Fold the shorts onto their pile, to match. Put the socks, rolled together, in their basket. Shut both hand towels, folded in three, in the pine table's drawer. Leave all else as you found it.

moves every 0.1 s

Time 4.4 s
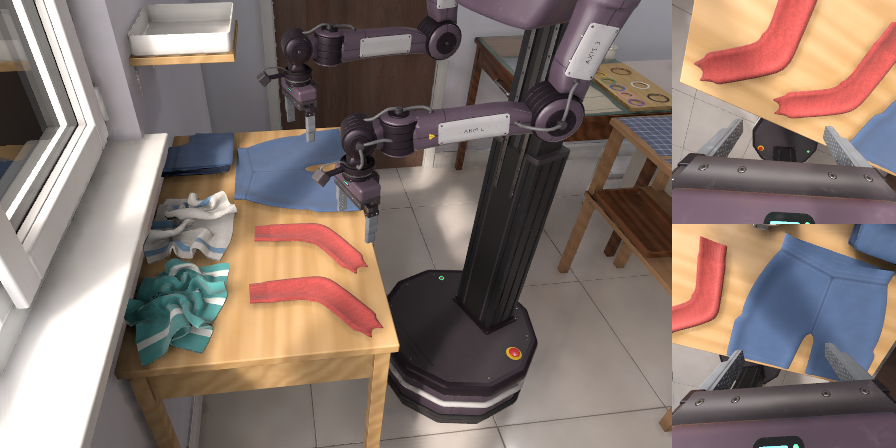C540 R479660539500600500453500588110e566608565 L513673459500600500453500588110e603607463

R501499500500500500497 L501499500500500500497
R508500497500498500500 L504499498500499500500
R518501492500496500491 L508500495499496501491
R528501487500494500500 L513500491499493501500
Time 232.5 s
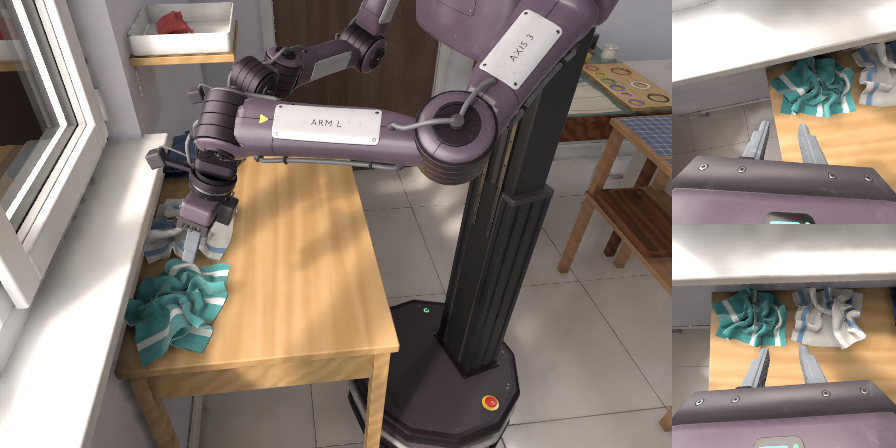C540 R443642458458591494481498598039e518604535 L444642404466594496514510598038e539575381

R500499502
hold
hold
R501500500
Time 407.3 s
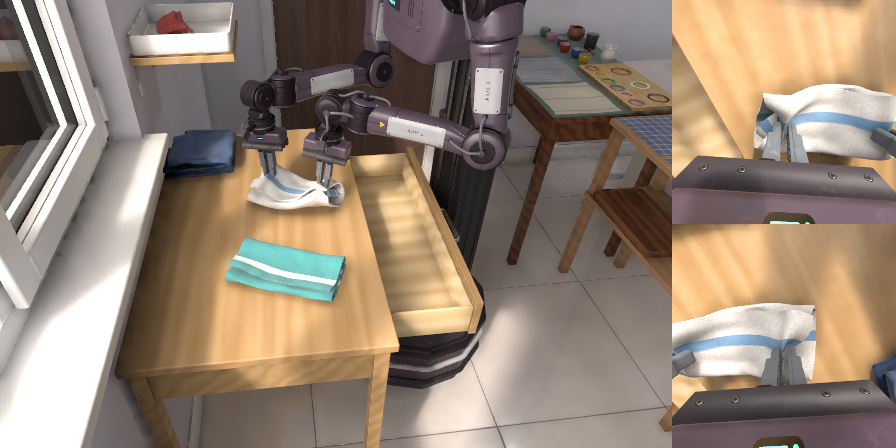C540 R460687529508599490406511531008e529636585 L495687516488599496406490532008e584637484

R519488512499509500500 L518489502499508501500
R520491513499510499500 L517492502499509501500
R520495513499509500500 L515496502499510501500
R520498514499509500500 L514498502500509501500
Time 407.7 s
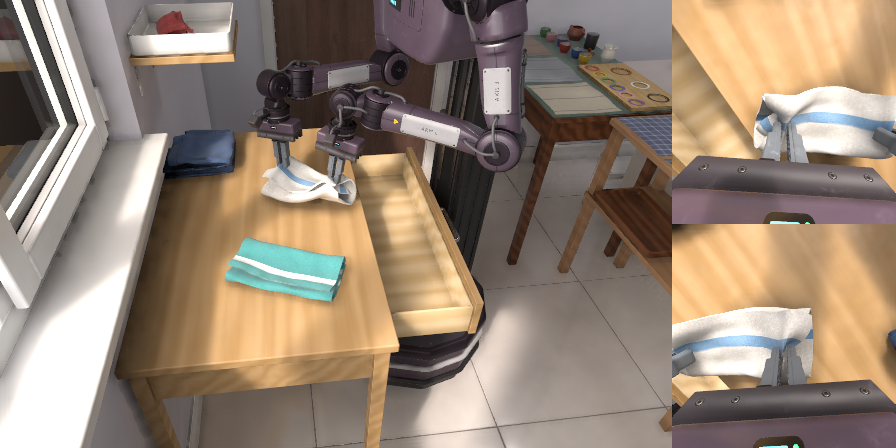C540 R468684534506599487411511544008e539637590 L502684517486599496412489545008e590635480

R520498515499509500500 L515498503500509501500
R521498515499510500500 L516498504499509501500
R523498514499509500500 L516498504499509500500
R522499515499509500500 L516498504500509500500
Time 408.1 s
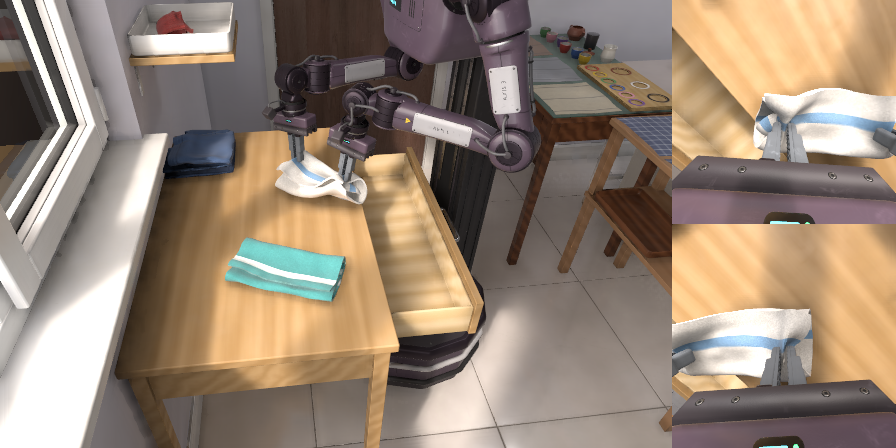C540 R478683541504599484418512556008e550636597 L509683518485599498419489557008e595633477

R522499515499510500500 L515498504500509501500
R522499514499509500500 L514498504499510501500
R522499514500509500500 L514499504499510501500
R522500513500509500500 L514500504500509500500
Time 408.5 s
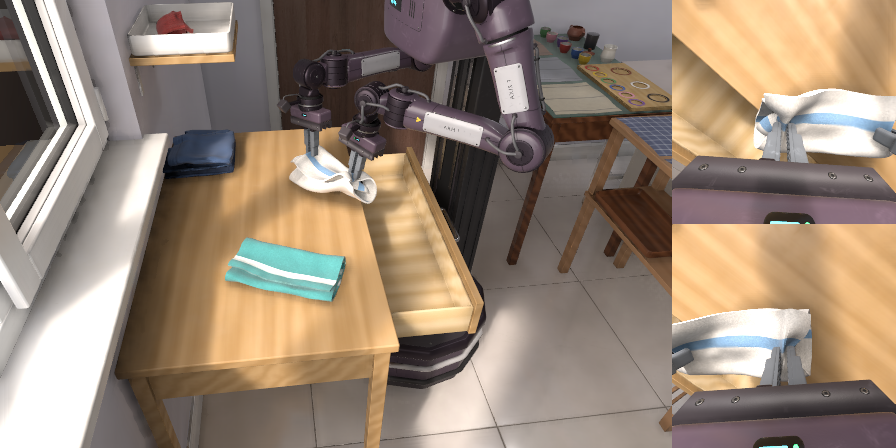C540 R487683547501599483427513568008e560633606 L515683520483599499428488569008e599630472

R523500513499509500500 L514500504500509500500
R524500513499509500500 L514500505500509500500
R524500514500509500500 L514501505500509500500
R524501513500509500500 L514501506500509500500
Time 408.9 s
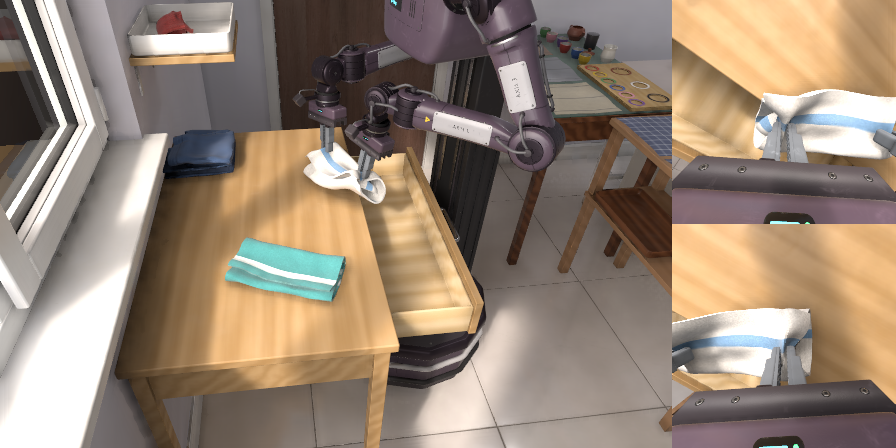C540 R497683553499598482437513577008e569627616 L521683522483599502438488578007e603628469

R524501513500509500500 L513500506500509500500
R524502513500509500500 L513501506500509500500
R524502513500509500500 L514502506500509500500
R524503512500509500500 L513502506500509500500
